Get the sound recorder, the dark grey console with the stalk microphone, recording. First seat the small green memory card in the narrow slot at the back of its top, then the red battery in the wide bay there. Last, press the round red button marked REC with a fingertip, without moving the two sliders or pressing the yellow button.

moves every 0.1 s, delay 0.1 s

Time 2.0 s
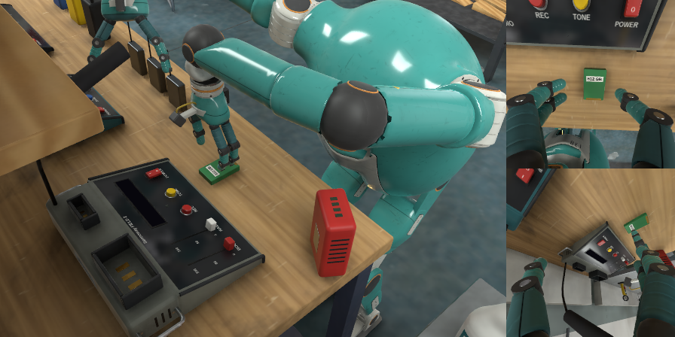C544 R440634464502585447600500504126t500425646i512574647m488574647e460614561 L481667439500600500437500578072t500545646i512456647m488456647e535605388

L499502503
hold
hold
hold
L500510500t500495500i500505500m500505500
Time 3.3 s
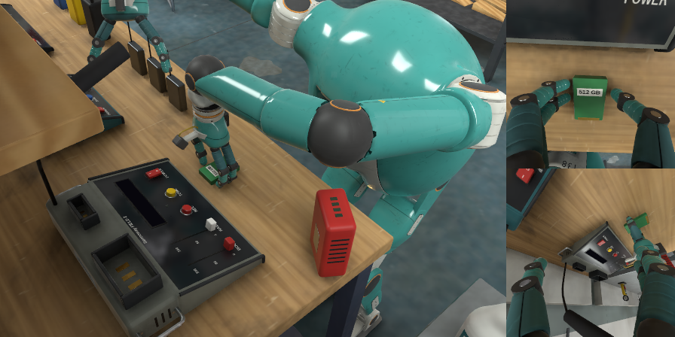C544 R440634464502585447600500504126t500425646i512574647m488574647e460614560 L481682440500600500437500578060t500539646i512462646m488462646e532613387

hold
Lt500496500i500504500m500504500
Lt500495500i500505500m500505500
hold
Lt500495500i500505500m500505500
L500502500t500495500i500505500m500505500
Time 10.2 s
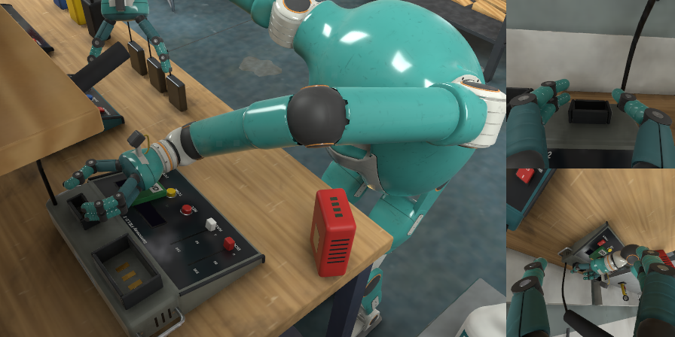C544 R440634464502585447600500503126t500425646i512573647m488573647e460614560 L429656396422500437437500578062t500541645i512461646m488461647e526615399

R505509487503507498500t500512500i500488500m500488500 L514478508501499497500t500516500i500484500m500484500
R507511483504509498500t500511500i500489500m500489500 L526475507503499491500t500521501i500477500m500477500e518462493
R507512482504509498500t500509499i500490499m500490499 L537478504505499483500t500521501i500478500m500478500
R507512481504510498500t500507500i500489500m500489500 L545481500507500478500t500514500
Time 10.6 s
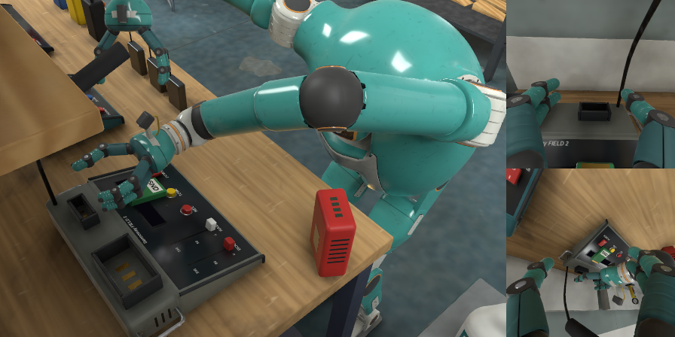C544 R442638458499587451600497492105t500438646i512560647m488560647e456615554 L439647399424513437437505577106t500562646i512439647m488439647e533600396

R508513481504510498500t500506500i500489500m500489500 L550487497508501476500t500508499
R508513481503510498500t500506500i500488500m500488500 L552491495508502476500i500497500
R507512482503510498500t500507500i500490500m500490500 L551493494509503477500e543482467
R507512482503511499500t500507500i500496500m500496500 L551494492509505478500e544492463
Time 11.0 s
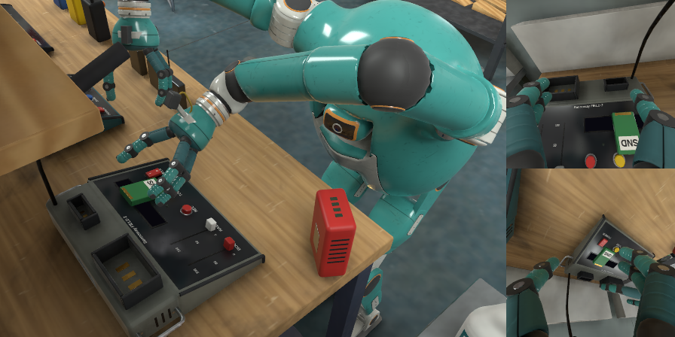C544 R445645449494590457596494474081t500447646i512545647m488545647e452616546 L464643397433549444445517582120t500569645i512432647m488433647e551587384

R508513481502511499500t500508500i500497500m500497500 L551496490508505480500e543500463
R508512481502511499500t500499500i500499500m500499500 L551496490508506482500e544501468
R507512482502511499500t500505500i500491499m500491499 L551497490508506482500e546502472
R508512482501511500500t500501500i500499500m500499500 L551496490508507484500e546509472
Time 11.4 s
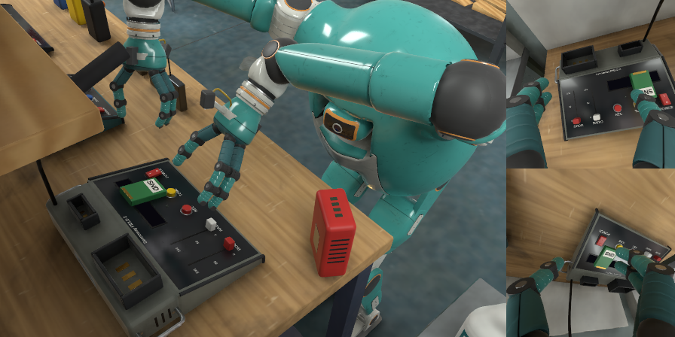C544 R449650441488591461590494458071t500452646i512540646m488540646e448617536 L487641393444571457458521588120t500569645i512432647m488433647e570587370

R508513482501512500500t500505500 L551498490508507485500e545512475
R507510481500512500500 L551498490509507486500
R507510480500512500500 L551499491509508486500
R507509480500512501500 L552500491509508487500
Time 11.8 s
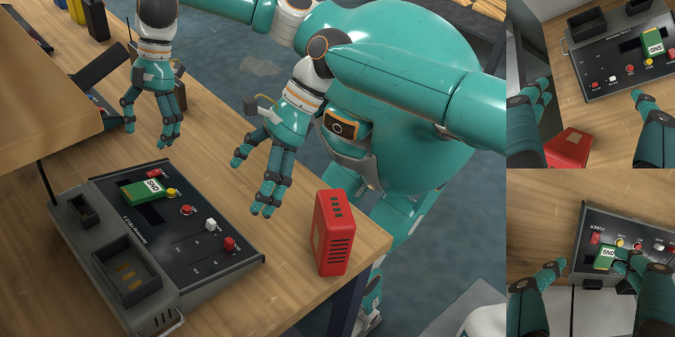C544 R451654433483592464583494444070t500455646i512543647m488543647e447618526 L506641390453583470471517594120t500569645i512432647m488433647e591592360

R507507479501512501500 L551501491509508489500
R507504478502512501500 L550502492510508490500
R506502477503511502500 L548503493511507491500
R505500478503511503500 L539503495509506493500
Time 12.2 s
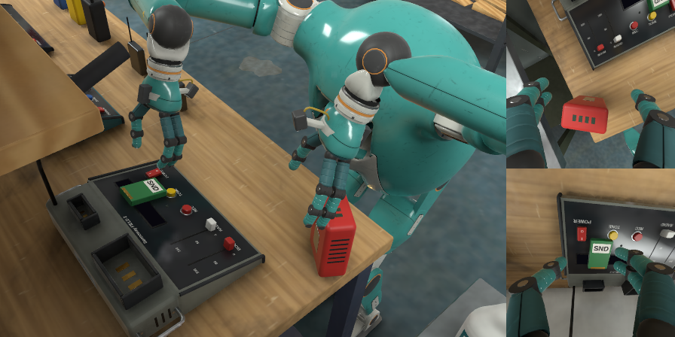C544 R454656424475592470572497430070t500455646i512543647m488543647e447617511 L528642387463592488484507599120t500569645i512432647m488433647e613600357

R504499481502510503500 L529503497507504495500
R502499488501506502500 L517502498505502497500
R501500495501503501500 L507501499503501498500
L502500500
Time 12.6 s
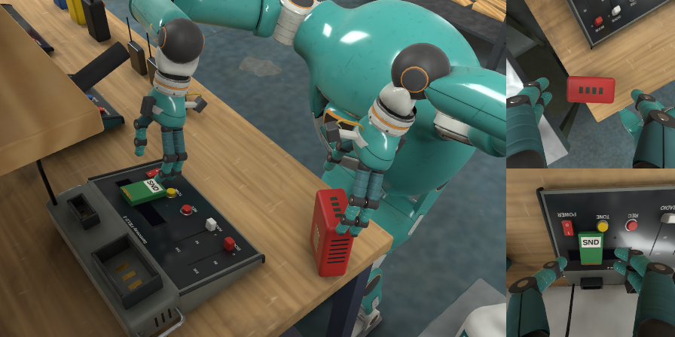C544 R455656418470592476564501423070t500455646i512543647m488543647e448616502 L537643386467594496489500599120t500569645i512432647m488433647e621604357

hold
hold
R500499500
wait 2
R498507498501500498500t500502500i500498500m500498500
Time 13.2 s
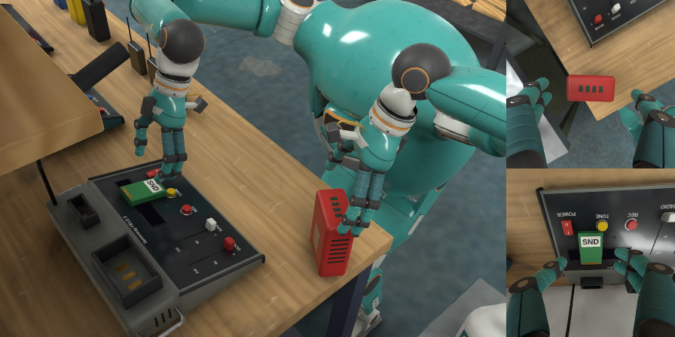C544 R455656418470592476564501423070t500456646i512543647m488543647e448616502 L537643387468595497489500599120t500569645i512432647m488433647e621604357

R497514497502501497500t500513498i500489499m500489499
R496516497503501496500t500503500i500497500m500497500
R496516497502501496500t500516497i500488498m500488498
R497516497502501497500t500496500i500503500m500503500
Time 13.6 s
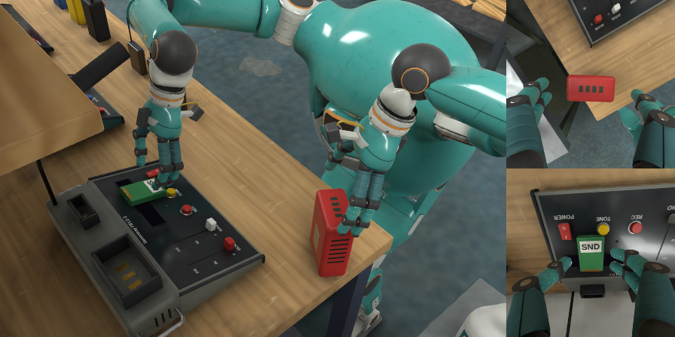C544 R454662417474594479563500422054t500464645i512536646m488536646e448619500 L537643386468595497489500599120t500569645i512432647m488433647e621604357

R497516497502501497500e499504496
R496514496
R497512497501500499500
R498508499
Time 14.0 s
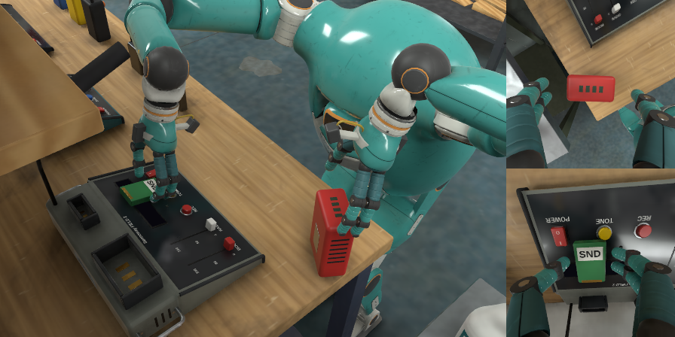C544 R452668416477596482562500422062t500460645i512539646m488539646e448621499 L537643386468595497489500599120t500569645i512432647m488433647e621604357

hold
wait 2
Rt500505500i500495500m500495500
hold
Rt500505500i500495500m500495500
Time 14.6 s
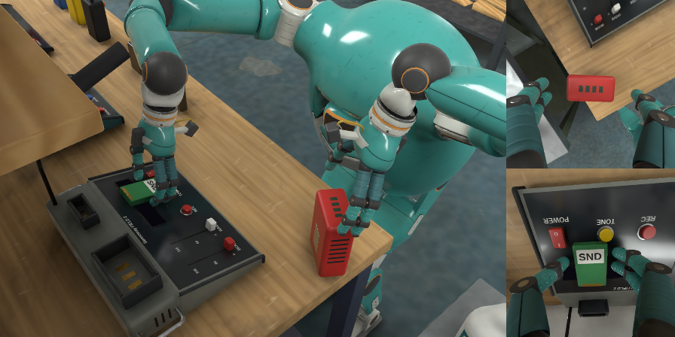C544 R452669415477596482562500422059t500461645i512537646m488537646e448622499 L537643386468595497489500599120t500569645i512432647m488433647e621604357

Rt500505500i500495500m500495500
Rt500505500i500495500m500495500
Rt500505500i500495500m500495500
Rt500504500i500495500m500495500
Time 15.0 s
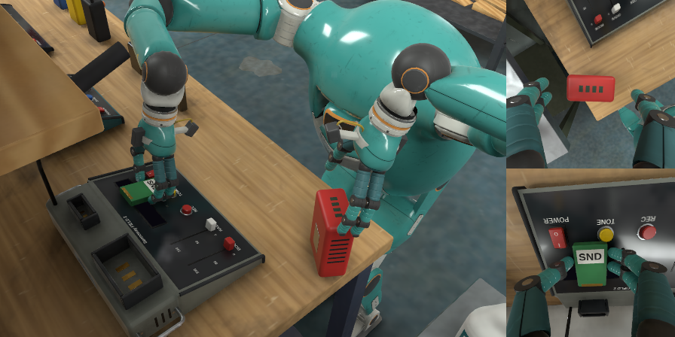C544 R452669416477596482562500422046t500468645i512531647m488531647e448622499 L537643386468595497489500599120t500569645i512432647m488433647e621604357

Rt500500501i500500501m500500501
Rt500512497i500491498m500491498
Rt500525492i500482495m500482495
Rt500533486i500474491m500474491
Rm500475492
R502493501t500532486i500473491m500473491
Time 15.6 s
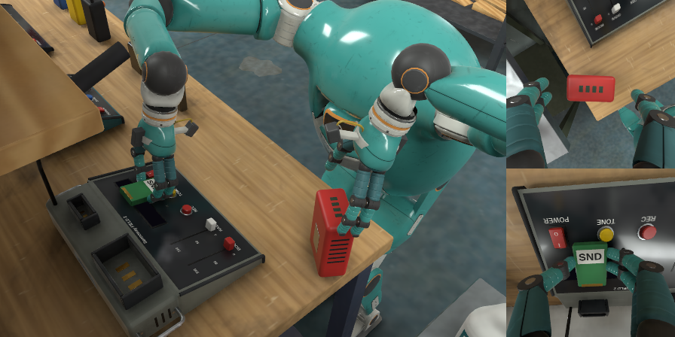C544 R452669416477596482562500422041t500471645i512529646m488529646e448622499 L537643386468595497489500599120t500569645i512432647m488433647e621604357

R503480502500499502500t500532487
R503474502501495507500
R502477500504488513500
R500483498508482517500
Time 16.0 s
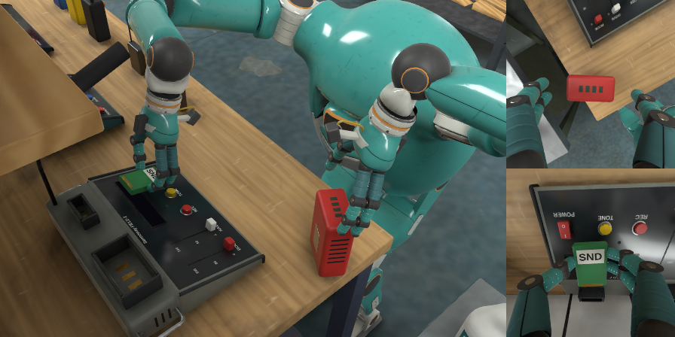C544 R453660416469593482568509428041t500471645i512529646m488529646e449617498 L537643387468595497489500599120t500569645i512432647m488433647e621604357

R497486497511479520500
R495488496513477522500
R494489495513476523500e508486490
R494491494514477523500e508486491
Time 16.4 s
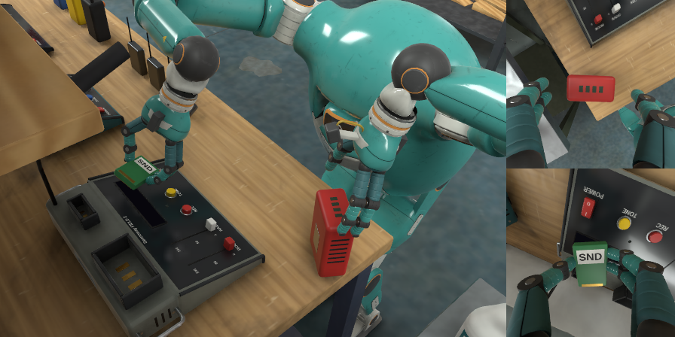C544 R450654415446583484580544458041t500471645i512529646m488529646e452611493 L537643386468595497489500599120t500569645i512432647m488433647e621604357

R493492495516477522500
R493494494517478522500
R492494494518478522500
R492494493518479522500
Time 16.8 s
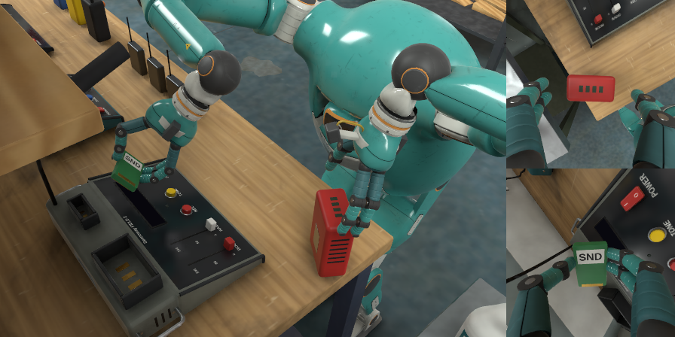C544 R447651412427565482567575499041t500471645i512529646m488529646e455607489 L537643386468595497489500599120t500569645i512432647m488433647e621604357

R492495493519479522500 L500500500
R492495493519480522500e506490497
R491495494519480522500e505489500
R491495494520481522500
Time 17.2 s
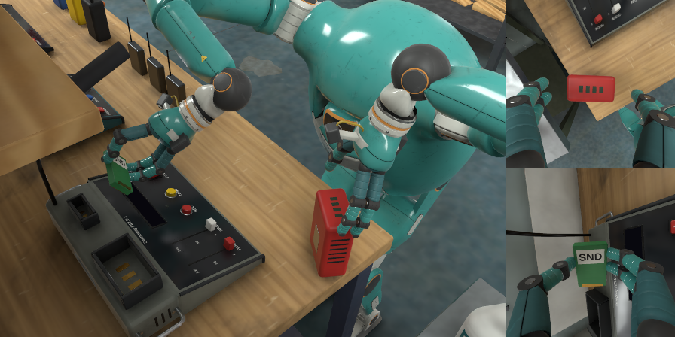C544 R443648409415545474533586539041t500471645i512529646m488529646e458603488 L537643386468595497489500599120t500569645i512432647m488433647e621604357

R490495494521482522500
R491497493521482522500
R491495493521483522500
R491496493522483522500
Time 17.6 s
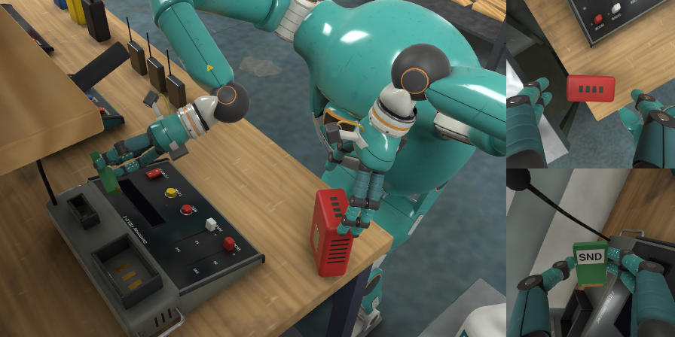C544 R438645405411524460486569571041t500471645i512529646m488529646e459600488 L537643386468595497489500599120t500569645i512432647m488433647e621603357

R490496494522484522500
R490497494522484523500e504490505
R490498493522485523500e505489504
R491498493521486522500e500497506
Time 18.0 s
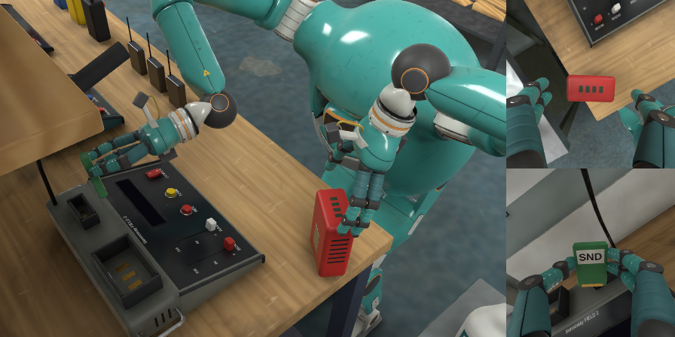C544 R434644402415511448454536581041t500471645i512529646m488529646e460596490 L537643386468595497489500599120t500569645i512432647m488433647e621604357

R491498493520488521500e495503508
R489502493516491517500
R488505491510494511500
R491505492505496506500
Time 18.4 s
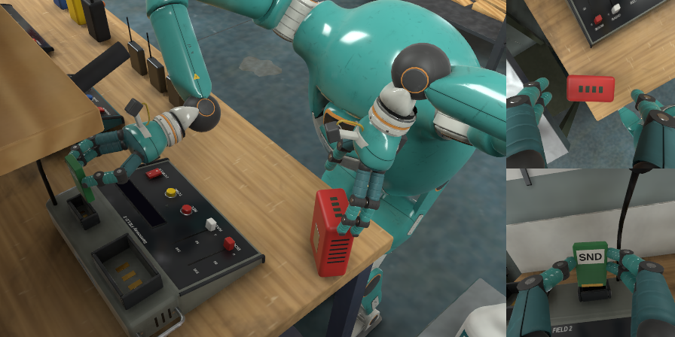C544 R429644398422504438438501578041t500471645i512529646m488529646e459597492 L537643386468595497489500599120t500569645i512432647m488433647e621604357

R494503496
R498501498
R499500500500500500500 L500500500
hold
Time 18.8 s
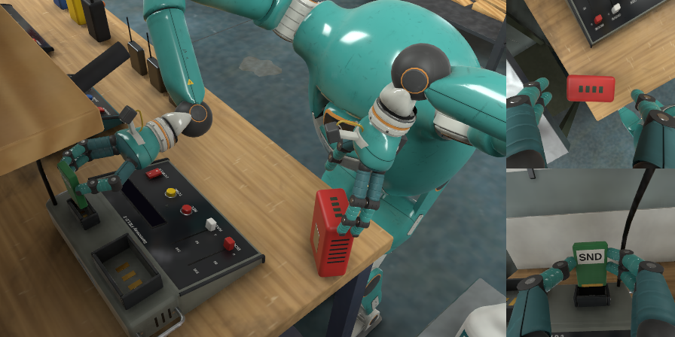C544 R428645397422503437437500578041t500471645i512529646m488529646e459598491 L537643386468595497489500599120t500569645i512432647m488433647e621604357

hold
hold
R502504499500501500500
R503508499
R502512499500501501500
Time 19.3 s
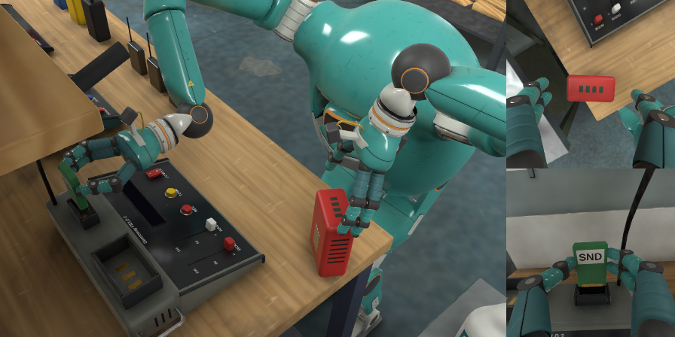C544 R429647397422503438438500578041t500471645i512529646m488529646e459599490 L537643386468595497489500599120t500569645i512432647m488433647e621604357

R500513500
R500514501
R500514500
R500514500
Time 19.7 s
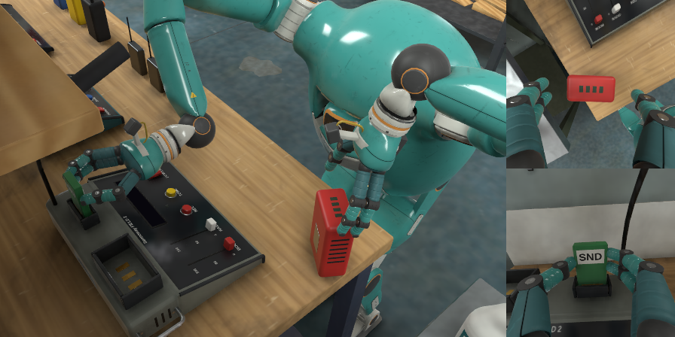C544 R429652397422503438438500578041t500471645i512529646m488529646e458603487 L537643386468595497489500599120t500569645i512432647m488433647e621604357

R500512500
R500507501
R500503500
R500503500500500499500
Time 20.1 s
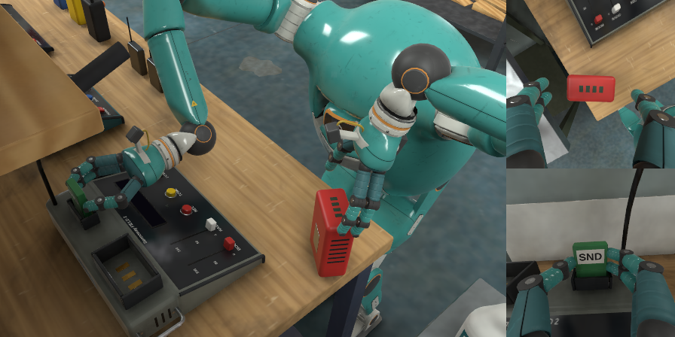C544 R429655397421502438438500579041t500471645i512529646m488529646e458605486 L537643386468595497489500599120t500569645i512432647m488433647e621604357

hold
Rt500524492i500479494m500479494
Rt500508498i500493499m500493499
Rt500499500i500501500m500501500
Rt500498500i500502500m500502500
Rt500497500i500503500m500503500
Rt500497500i500504500m500504500
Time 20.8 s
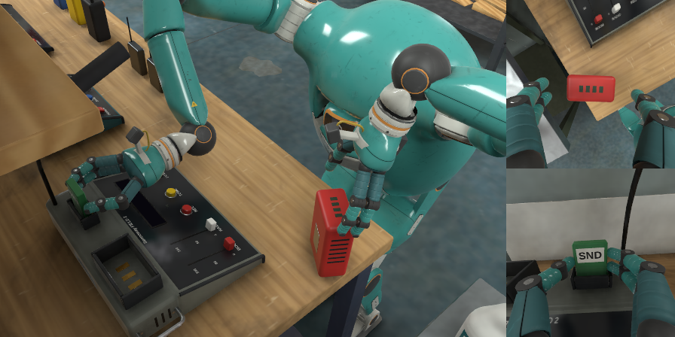C544 R429656397422503438438500579047t500468645i512532647m488532647e458605486 L537643386468595497489500599120t500569645i512432647m488433647e621604357

Rt500492500i500507500m500507500
hold
hold
Rt500498501
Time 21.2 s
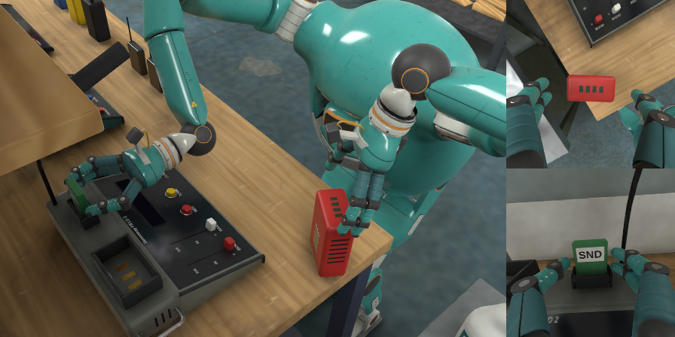C544 R429656397422503438438500578061t500460645i512539647m488539647e458605486 L537643386468595497489500599120t500569645i512432647m488433647e621604357

hold
hold
R508496508t500496500i500504500m500504500 L500508501t500493501i500503500m500503500
R517491516500498500500t500488500i500513500m500513500 L501517501500499500500i500504500m500504500
R521488524500493500500t500480500i500520500m500520500 L501522501t500494500i500504500m500504500
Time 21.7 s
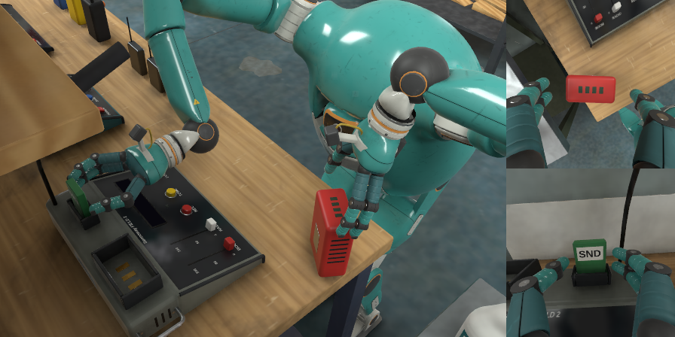C544 R434653401423503436436500577077t500452646i512546647m488547647e458603489 L537648387468595496488500599111t500564646i512435647m488436647e622605357

R520487528500489500500t500475500i500523500m500525500e488493542 L501524502i500504500m500503500e504503500
R516486528500486500500t500478500i500522500m500520500e485500554 L500524501t500502500i500499500m500499500
R513487525499484500500t500487500i500516500m500514500e485505561 L500521501t500494502i500506501m500506501
R511487524499482500500t500493499i500509499m500508499e492505562 L500517500t500499500i500502500m500501500
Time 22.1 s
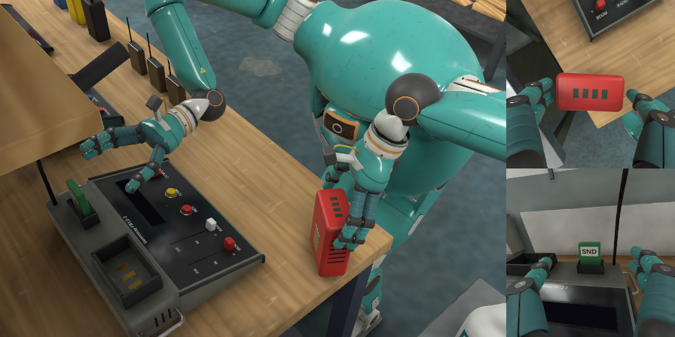C544 R441648413439503421421500561126t500427646i512573647m488572647e452602510 L537657387468595496488500599105t500561647i512439648m488440648e623606357

R510489524500483500500t500496499e498503561 L500512500t500490501i500508501m500508501
R510489522500484500500t500498500e501509560 L501507500t500502499i500499499m500499499
R509490519499486500500t500499500m500501500e502514554 Lt500492501i500506501m500506501
R505494512500491500500e503511533 Lt500505499i500497499m500497499
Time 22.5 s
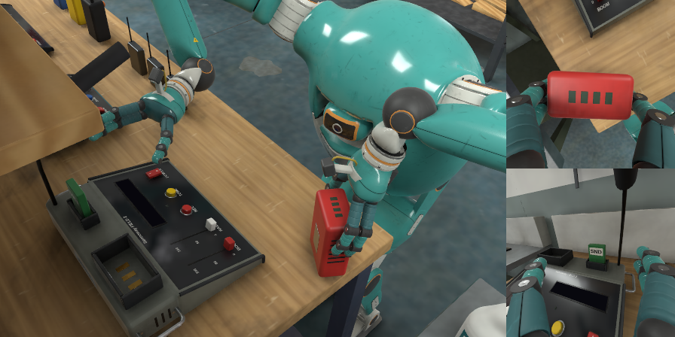C544 R445644421455502410410500545126t500425646i512574646m488574646e452605535 L537660387468595496488500599099t500558647i512442647m488442648e623607356

Lm500497499
hold
hold
Lt500494500i500503500m500504500
